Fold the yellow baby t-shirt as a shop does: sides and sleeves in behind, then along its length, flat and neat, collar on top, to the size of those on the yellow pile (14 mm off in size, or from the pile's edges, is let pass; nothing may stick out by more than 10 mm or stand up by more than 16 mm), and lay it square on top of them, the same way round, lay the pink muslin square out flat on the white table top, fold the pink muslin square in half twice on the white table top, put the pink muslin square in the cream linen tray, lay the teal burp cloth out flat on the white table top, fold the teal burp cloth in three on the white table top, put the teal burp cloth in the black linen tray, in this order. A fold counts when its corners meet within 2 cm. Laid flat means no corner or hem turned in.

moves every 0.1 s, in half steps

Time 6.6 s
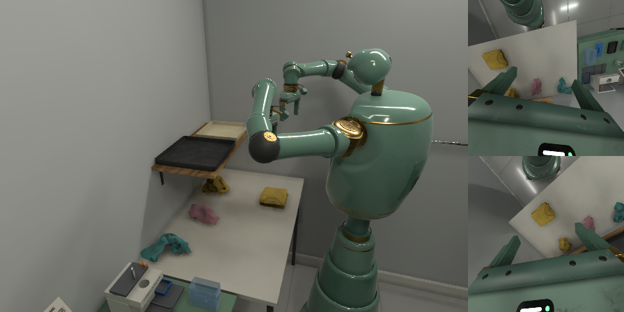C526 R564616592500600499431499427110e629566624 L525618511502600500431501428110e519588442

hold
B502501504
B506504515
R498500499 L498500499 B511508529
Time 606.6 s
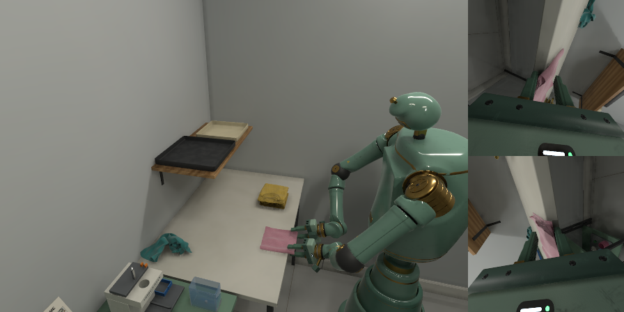C526 R566753542411535530533594489034e631685577 L558753513417535544467406512032e591688434

R504498498500500500497 L503498499
R503498499 L503498499
hold
hold
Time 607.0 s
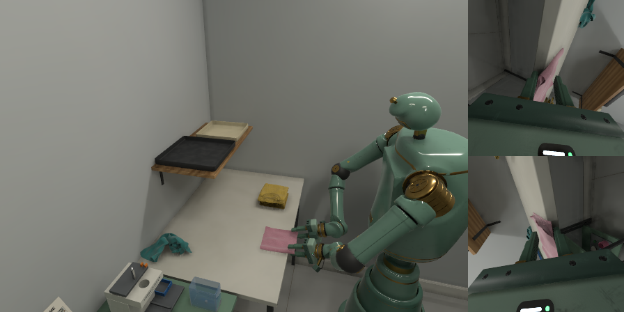C526 R567753542411535530533594489031e631685577 L558753513417535544467406512032e591688434

R500498500500500500496 L500498500500500500496
hold
hold
hold
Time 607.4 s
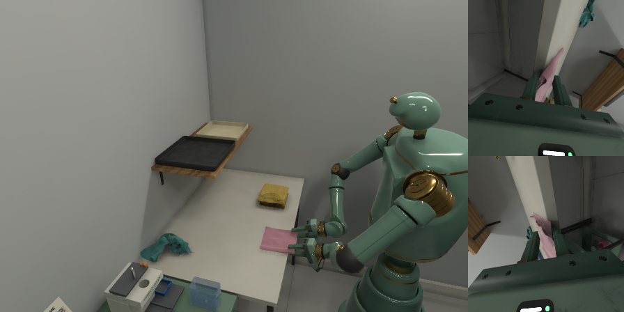C526 R567753542411535530533594489027e631685577 L558753513417535544467406512028e591688433

R501500498500500500496 L501500498500500500496
hold
L500500500500500500497
R500498500500500500496
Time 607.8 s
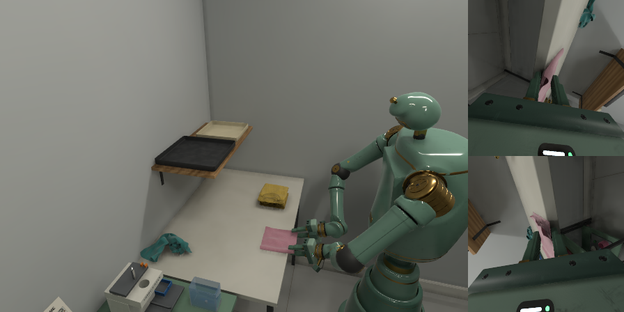C526 R567753541411535530533594489019e631685577 L558753513417535544467406512021e591688433

L500498500500500500496
R499498502 L500498500e495496504
L500498500500500500497
R500500500
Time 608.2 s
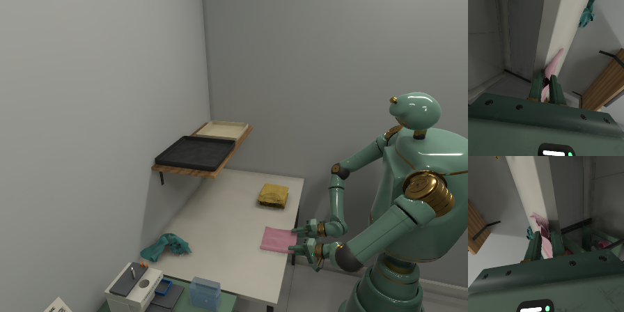C526 R567753542411535530533594489019e631685577 L558753513417535544467406512014e591688434

hold
R501500498500500500496 L500500500500500500497
R500500500 L500500500500500500497
R500500500500500500497
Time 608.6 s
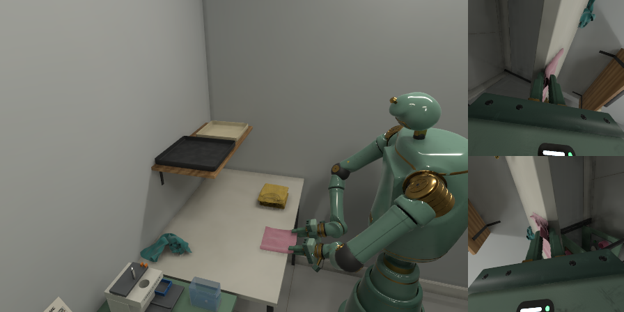C526 R567753542411535530533594489012e631685577 L558753513417535544467406512011e591688434

R500498500
R500498500
hold
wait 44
R500500500500500500497 L500498500500500500497
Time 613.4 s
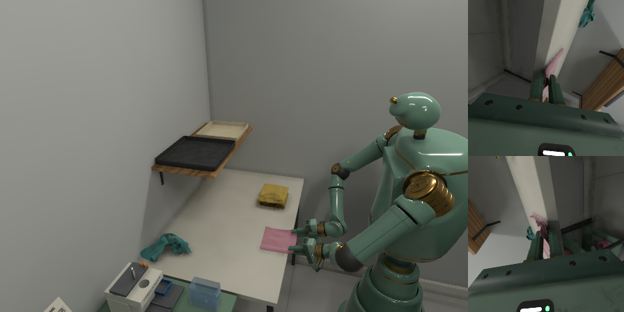C526 R567753542411535530533594489012e631685577 L558753513417535544467406512011e591688434

L500500500
R503502499500500500497 L500502500500500500497
R503504499 L502504501
R501504498500500500497
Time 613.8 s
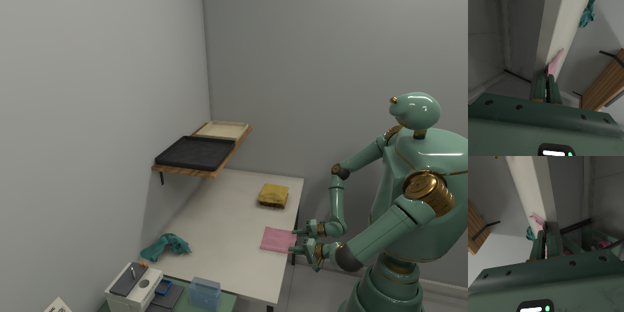C526 R567753542411535530533594489005e631686577 L558754513417535544467406512004e591688434

L503502499
R503502499500500500504 L501502498500500500500
L500502500500500500490
R500500500500500500497 L502500501500500500506
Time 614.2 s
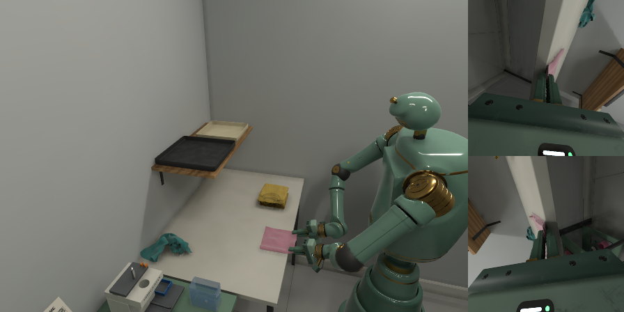C526 R567754542411534530533594490005e631686576 L558754513417534544468406512004e591688434

hold
L501502498
hold
hold
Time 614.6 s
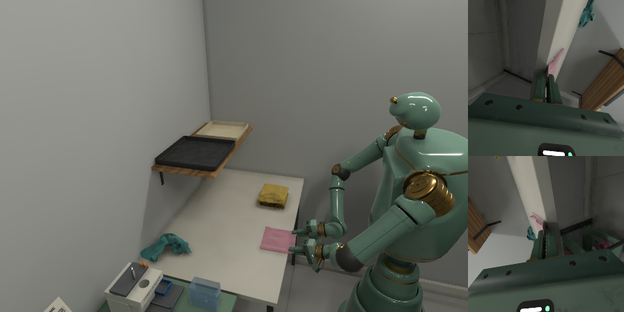C526 R567753542411534530532594490003e631686576 L558754513417534544468406512004e591688434

R503502499498500499506
hold
hold
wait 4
R500496500499500497500 L500494500499500497500
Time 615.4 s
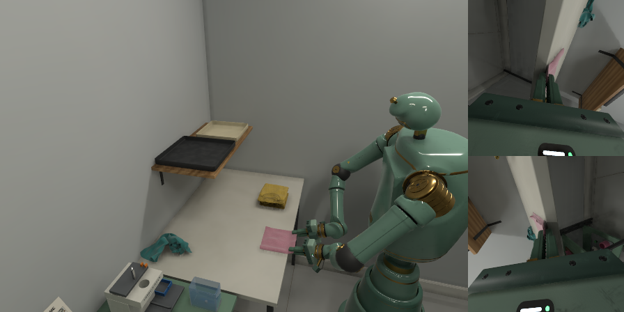C526 R567753542411534530532594489004e631686576 L558754513417534544468406512004e591688434

R497488501499500494500 L497488501
R496482500 L493482503499500494500
R496480502500500496500e488482511 L493478503
R495476504500500496500 L493474503498500496500
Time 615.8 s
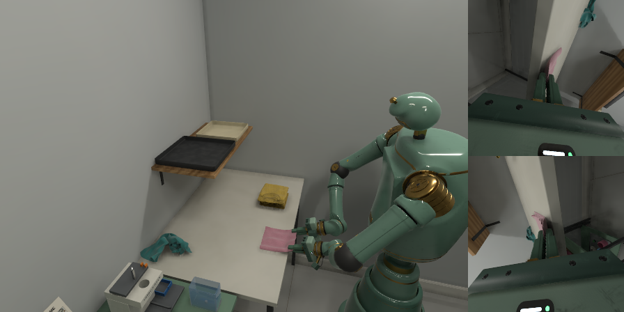C526 R566750542412537529535593489003e629683579 L557750513418537543465407512004e589686433

R492474505499500494500 L493474503499500494500
R488472504498502496500 L491472503499500494500
R485472505498502496500 L485470505499500494500e481476497
R481468507499500494500 L482468505499500494500
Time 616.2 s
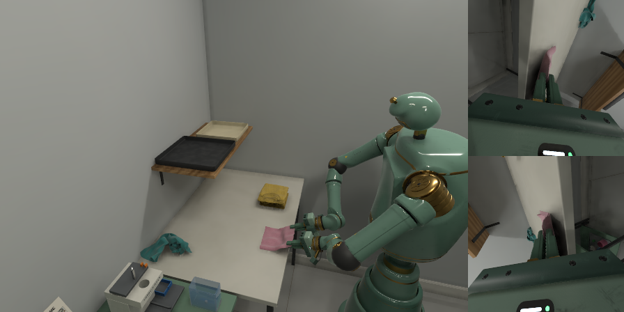C526 R564744543413540530538592488003e627679582 L555745514419541543461409513004e586682431

R478466508498500492500 L478466508497500493500
R475462505498500492500 L476464508497500493500
R474460507497500493500e480462516 L474462507497500493500
R473462509497500493500 L473460509497500493500
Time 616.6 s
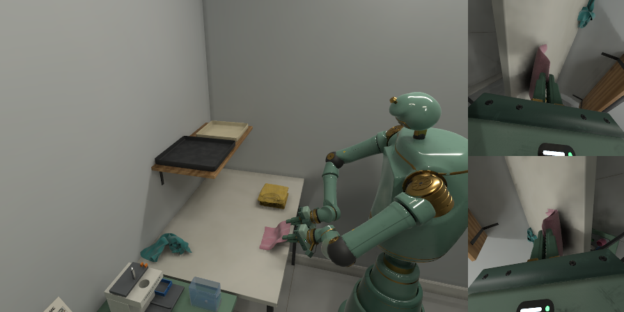C526 R558737544416545529543589486003e624672586 L550737516421545542457411515004e581676430

R473462509497500493500 L471462508499500494500
R472462510499500494500 L470464509499500494500e479464503
R473462509499500494500 L472464510499500494500
R470464509499500494500 L471462512499500494500
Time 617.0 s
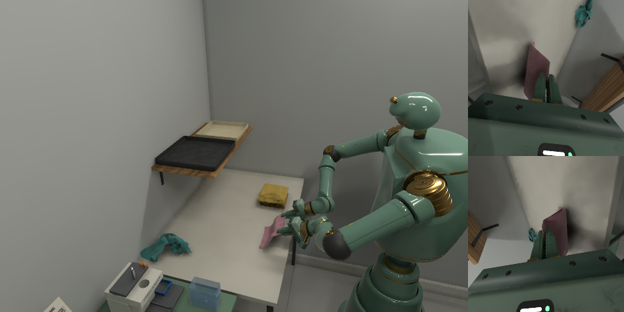C526 R552729546418550528547587485003e621665589 L544729518424549542453413516004e577669430

R469464511498500496500 L467464510499500494500
R466464512498500496500 L467464510499500494500
R469464511499500494500e487462506 L470462509499500494500
R470460509 L472460510498500496500
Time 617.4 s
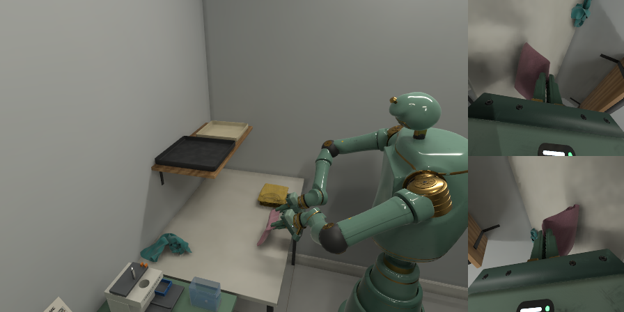C526 R545721549420553528550585484003e619658590 L537722520425552541450415517004e574663431

R473458509499500497500 L475458510498500496500
R475456510499498497500 L477456509499498497500e487466506
R477454509 L480454509
R478452508500498500500 L482452510500498500500
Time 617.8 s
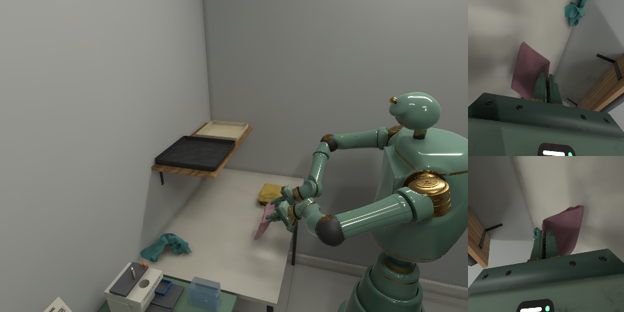C526 R540712551420554527552584484003e617651592 L532713522426554540448416517004e571656432

R480450509e496464509 L483452508
R482450510500498500500 L483450508500498500500
R482448510 L483448508
R483448508500498500500 L485448509500496500500
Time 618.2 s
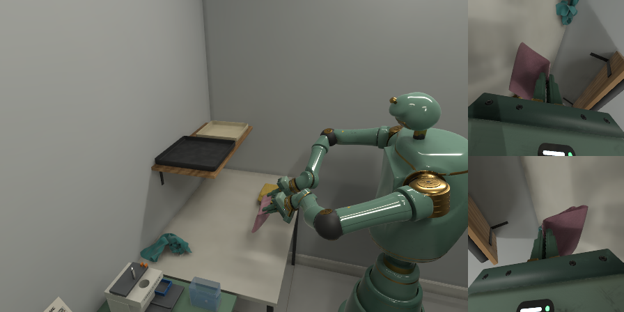C526 R536703552420554526552584485003e617644594 L528703524426554539448416517004e569650432

R483446508500496500500 L486446507e493466507
R483444508499496502500 L486442507501496503500
R483442508501496503500e502462508 L487442509
R485442509501496503500 L488442507501496503500
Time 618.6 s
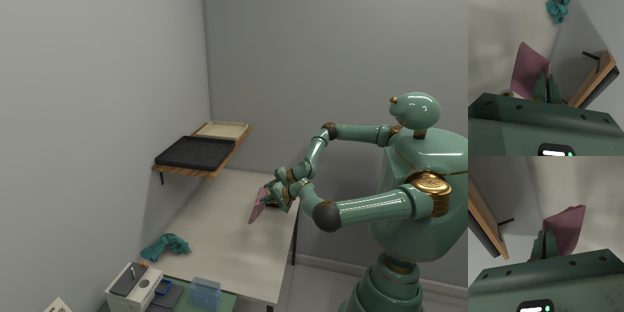C526 R532690554419554523552584486003e617636596 L525690526424553538448416515004e568644434

R485438509501496503500 L488438507501494503500
R485436509501496506500 L490438505501494506500
R485436509501496506500 L491438506501494506500e496466509
R485436509501494506500 L491436506501494506500
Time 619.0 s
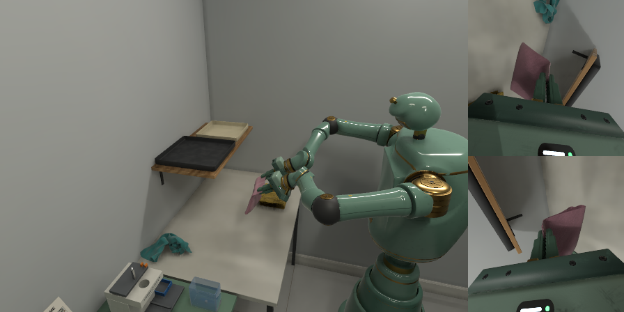C526 R528677556417551521550586488003e619629598 L522677527421550535451414512004e567637435

R485436509501494506500e511462509 L490436508501494506500
R486436510501494506500 L492434509501494506500
R487436509501494506500 L493434507501494506500
R487436509501492506500 L491436506501494506500
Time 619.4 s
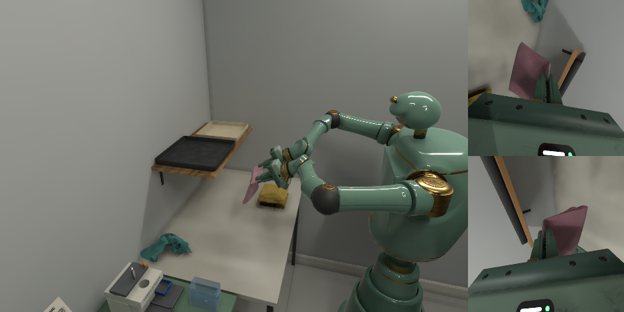C526 R525664558414547518547588491003e621622600 L520664529418547532453412510004e567631438

R485434509501492506500 L490434508501494506500
R485432509501494506500 L490432508501492506500
R486430507500494507500 L492432509501492506500
R485430505500492507500e511468502 L495430508500492507500e502484511
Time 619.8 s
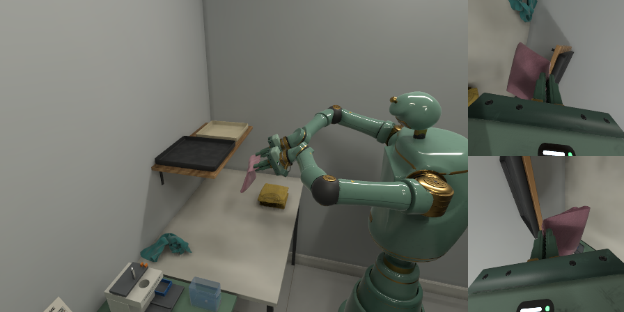C526 R521649560411544514543590494003e623617602 L518650531414544528456410507004e567625442

R484428506500492507500 L493428507500492507500e506462520
R484428506500492507500 L493428507500492507500
R486426507500492507500 L493428507500492507500
R486432507502492508500 L495432508500492507500
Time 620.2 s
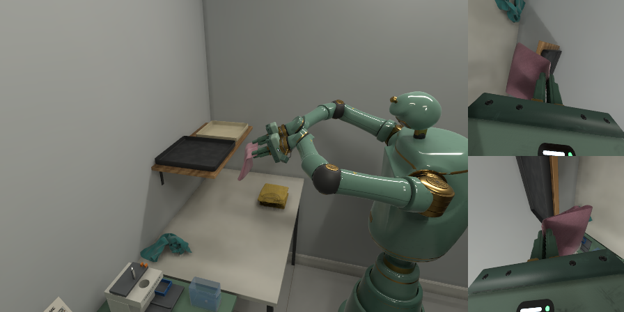C526 R518636561409540509539592496003e625610602 L516636532411540523460408505004e569617446

R483434508502492508500 L491434506502492508500
R483438508500492507500 L493438507502492508500
R486442507501492506500 L494442506500492507500
R487446509501494506500 L495444508501494506500
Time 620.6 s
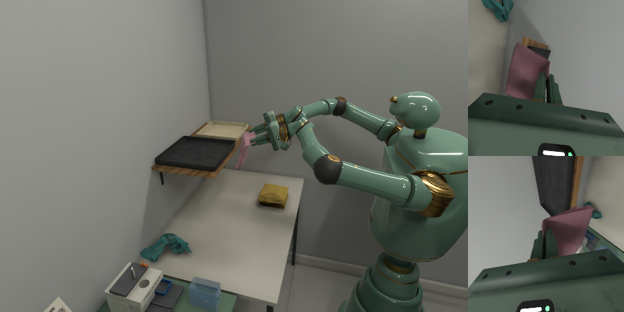C526 R514621563406535503535594500003e626606601 L514622534408534518465406502004e571612452

R486450510500494507500 L492450509501494506500e513474525
R484452511500494507500e502486494 L491452511500494507500
R484454514498494506500 L490454512500494507500
R487454513498494506500 L491454511501494506500
